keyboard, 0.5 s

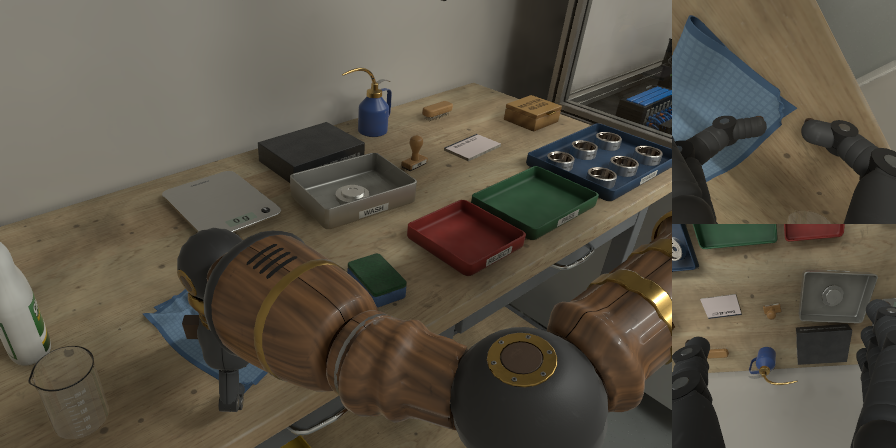R 225 196 1053, 0 100 0, -79 0 -61, 126, tips 0 -75 145, 23 74 147, 0 74 147, -23 74 147. L -122 595 522, 1 98 20, -4 20 -98, 27, tips 0 23 129, 23 -103 129, 0 -21 130, -23 -100 132. Camera 1522, 0 55 83, 100 -1 0

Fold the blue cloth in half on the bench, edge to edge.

L> a3 r18 s3 k5 ring 0 -2 -3
